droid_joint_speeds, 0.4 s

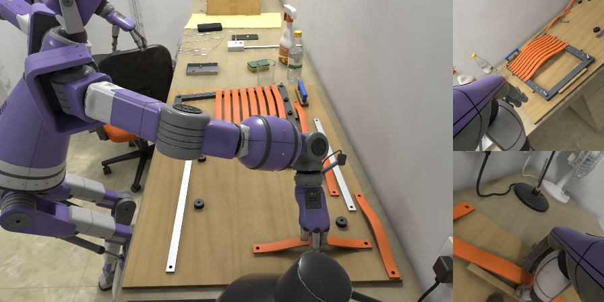R joints 124 65 -117 62 69 -85 119, 472 -618 813, 0 0 -100, -44 -90 0, 19, tips 15 29 124, 24 63 126, 6 63 126, -10 37 62. L joints 100 125 -62 135 122 -53 -28, 304 357 986, 0 0 -100, -82 57 0, 96, tips 15 12 123, 21 -106 124, 4 -106 125, -13 -107 122. Torso joints 349. Base. Camera 77 -1004 1479, 33 72 -61, 90 -44 -3

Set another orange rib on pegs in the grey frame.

[0.38, 0.07, -0.05, 0.28, -0.06, -0.33, -0.04, 0.95, 0.000, 0.000, 0.000, 0.000, 0.000, 0.000, 0.000, 0.000, 0.000, 0.000, 0.000, 0.000, 0.00, -0.01, 0.00, 0.00, -0.01, 0.00, 0.00, 0.00, 0.000, 0.000, 0.000, 0.000, 0.000, 0.000, 0.000, 0.000, 0.000, 0.000, 0.000, 0.000, 0.002, 0.000, 0.000, 0.000]
